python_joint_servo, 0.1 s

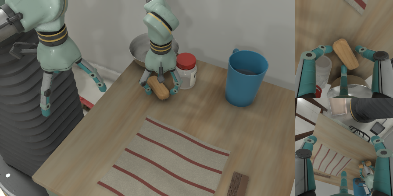R joints 102 37 -85 104 -120 123 117, 476 -166 198, 0 0 -100, 0 100 0, 142, tips 0 -82 147, 71 41 147, -71 41 147. L joints 87 17 -94 70 -123 101 -100, 594 92 29, 0 0 -100, -53 -85 0, 67, tips 0 41 147, 36 -21 147, -36 -21 147. Torso joints 394. Camera 922 -551 759, -34 58 -74, 87 48 -2
right.servo_j([1.775, 0.639, -1.488, 1.820, -2.102, 2.140, 2.034])
right.gripper.move(0.142)
right.move_thumb(0.000, -0.082, 0.147)
right.move_index(0.071, 0.041, 0.147)
right.move_middle(-0.071, 0.041, 0.147)
left.servo_j([1.513, 0.295, -1.648, 1.216, -2.142, 1.759, -1.753])
left.gripper.move(0.067)
left.move_thumb(0.000, 0.041, 0.147)
left.move_index(0.036, -0.021, 0.147)
left.move_middle(-0.036, -0.021, 0.147)
torso.move(0.394)

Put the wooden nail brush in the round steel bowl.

left.servo_j([1.513, 0.295, -1.648, 1.217, -2.142, 1.759, -1.752])
left.gripper.move(0.061)
left.move_thumb(0.000, 0.036, 0.147)
left.move_index(0.032, -0.018, 0.147)
left.move_middle(-0.032, -0.018, 0.147)
